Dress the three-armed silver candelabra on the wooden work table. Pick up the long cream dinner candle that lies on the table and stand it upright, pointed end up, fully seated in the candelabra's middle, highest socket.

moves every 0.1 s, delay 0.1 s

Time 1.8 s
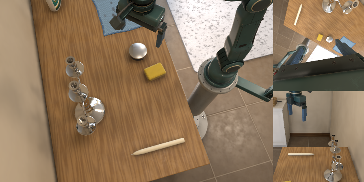C570 R500656350500600500413500549110

hold
R502505496500502500500
R504512490500506499500
R507522481500510498500
R509531473501514498492
R511538469502515497500
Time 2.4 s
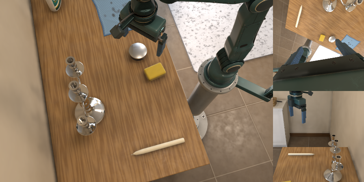C570 R501662345501600500418501558102

R512542467502515497491
R512544466502513496500
R512544467502511496491
R511545468503510496500
R511546468503509496490
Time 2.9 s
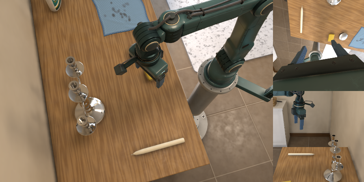C570 R507684328508600503434503575084

R511546469503507495500
R511546470503506495491
R511546471503506495500
R510546471503507494491
R510547472502507494500
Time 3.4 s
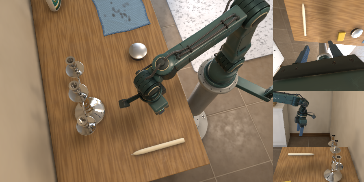C570 R513707312517598508444503583056

R510548473502507494494
R511548474503507494500
R511549474503507493500
R510550476503507493500
R510551477503508493500
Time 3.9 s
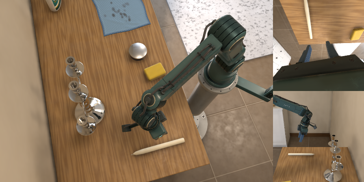C570 R518732299529595511455504589050

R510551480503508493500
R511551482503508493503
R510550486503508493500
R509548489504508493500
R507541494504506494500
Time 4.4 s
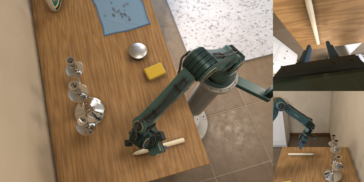C570 R524758290543590512468502595051

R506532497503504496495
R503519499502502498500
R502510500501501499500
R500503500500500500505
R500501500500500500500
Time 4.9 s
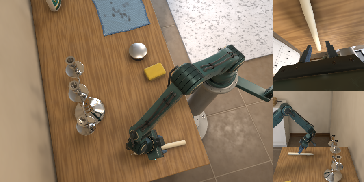C570 R526769289548587513473500596048

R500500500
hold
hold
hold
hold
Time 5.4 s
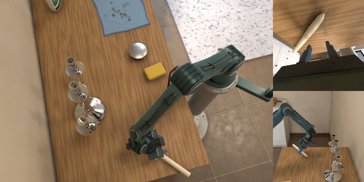C570 R526770289548587513473500596048

R501500498500504501500
R501500496500507502500
R502499494501512503500
R503499492501515504500
R504499490500517503500
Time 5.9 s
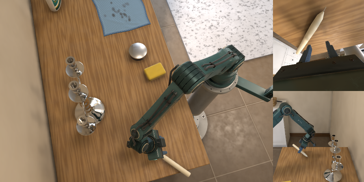C570 R526769287547588508485498599048

R504498489499518503500
R504498489499519502500
R505497489499519502500
R505497488499519501500
R505497487498518500500
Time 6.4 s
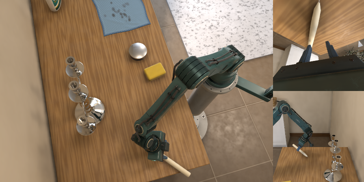C570 R529768281543590493517499598048

R505498488498518498500
R504499489498518497500
R504500490498518497500
R504501490498516497500
R504502493499512497500
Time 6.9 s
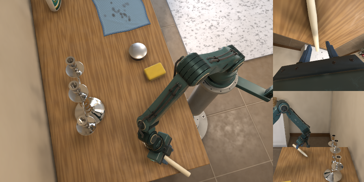C570 R531768275541588477547501588048

R502504496500509497500
R501503498
R500502499
hold
R500501500
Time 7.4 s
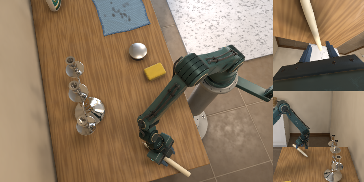C570 R532769274541587472556500583048

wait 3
R505507496499501500500
R509514492499502500500
R512518490
R510518491500501500500
R509516493
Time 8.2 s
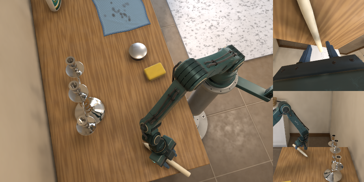C570 R535774271541586471557500582048

R507513495
R503507497
hold
hold
R500500500500500500460
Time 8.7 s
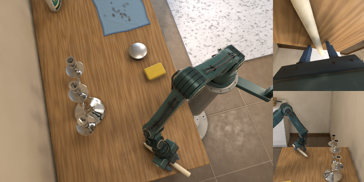C570 R537779269541586471558500582048

R500500500500500500460
R500500500500500500460
R500500500500500500460
hold
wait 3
R500491500
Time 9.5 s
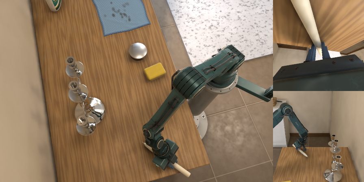C570 R537779269541586471558500582019

R500481500
R500472500
R500469500
R500472500
R500480500
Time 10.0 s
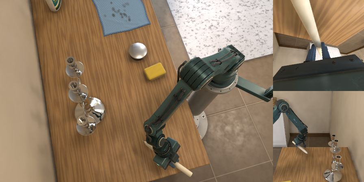C570 R537768269541587471558500582019

R500489500
hold
hold
hold
R497490501498499503500
R492478503495498507500
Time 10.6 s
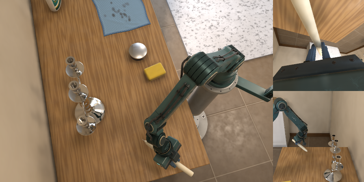C570 R537764269541586471558500582019

R486464507493498511500
R482456510492498514500
R479452512491498516500
R477453514491498517500
R475454516492498518500
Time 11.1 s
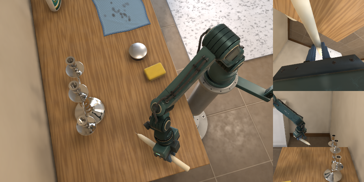C570 R529744273522589460552524582019

R475456518493499518500
R474457518493499519500
R474459519494499519500
R473459519495499519500
R472459520496499520500
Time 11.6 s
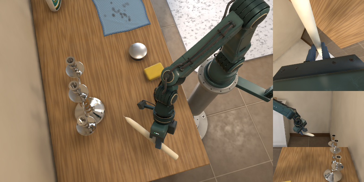C570 R516722283495586449538549579019

R472460521498500520500
R471461522499500520500
R471463522500500520500
R470463523501500520500
R470464523502500520500
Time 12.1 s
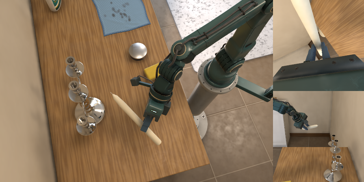C570 R502702293467578447518561577019

R469465523503499520500
R468466524505500520500
R468467524506500519500
R466469523508500519500
R465471523509500518500
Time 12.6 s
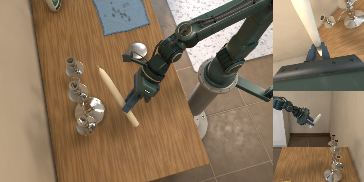C570 R486685305442566452497557582019

R465473522510500517500
R464475523511500517500
R464478522512499516500
R464481521513499515500
R465485518514499513500
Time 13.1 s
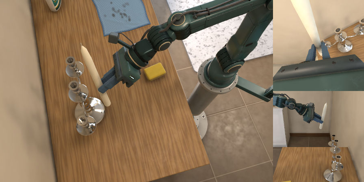C570 R468672317425555462481537591019

R465488518515500512500
R467492515515500511500
R471496513514499509500
R474500511513499507500
R476503510512499505500
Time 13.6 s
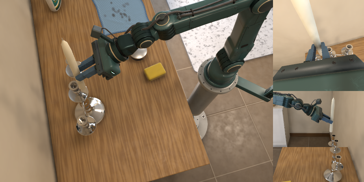C570 R451668324416548474475509596019

R478509510508501502500
R481514509503502500500
R487516507501502498500
R493515503
R497510501500500498500
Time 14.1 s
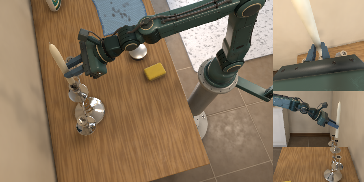C570 R442674329415549480477500597019

hold
hold
hold
R501505499
R501509499
R501511499
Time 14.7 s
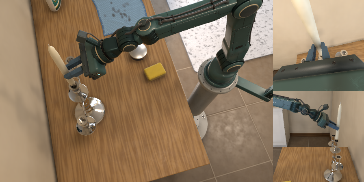C570 R442676329416550480477500597019

R501511500
R500512500
R500512500
R500513500
R500512500
